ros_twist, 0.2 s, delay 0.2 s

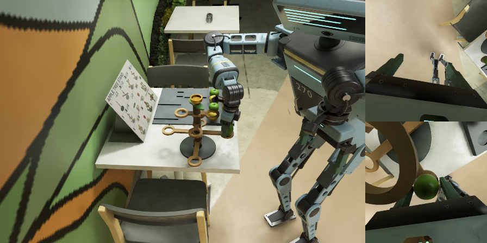R 397 -177 858, 5 -7 -100, -76 -65 1, 67. L 435 350 1177, 0 0 -100, 0 -100 0, 110. Base. Camera 963 743 1749, -28 -74 -61, -92 39 -5

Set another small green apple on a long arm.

right_twist: {linear: {x: -0.004, y: -0.001, z: 0.077}, angular: {x: 0.00, y: -0.01, z: 0.03}}
right_gripper: {position: 0.067}
left_twist: {linear: {x: 0.000, y: 0.000, z: 0.000}, angular: {x: 0.00, y: 0.00, z: 0.00}}
left_gripper: {position: 0.110}
cmd_vel: {linear: {x: 0.000, y: 0.000}, angular: {z: 0.00}}
